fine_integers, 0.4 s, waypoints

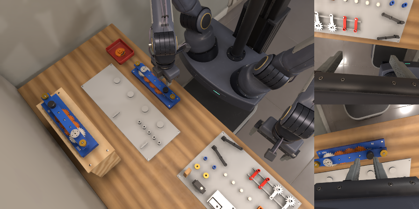R 382 -73 124, 0 0 -100, 14 99 0, 30. L 342 355 170, 0 0 -100, 0 -100 0, 110. Base. Camera 723 279 990, -26 -32 -91, -71 70 -4
38226,-7276,12428,2207,31326,18,2966,34211,35474,16963,31401,0,-35,11000,0,0,0

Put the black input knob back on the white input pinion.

35053,-10211,16021,6784,30652,-96,8103,34220,35459,16965,31401,-1,-15,11000,0,-2,0
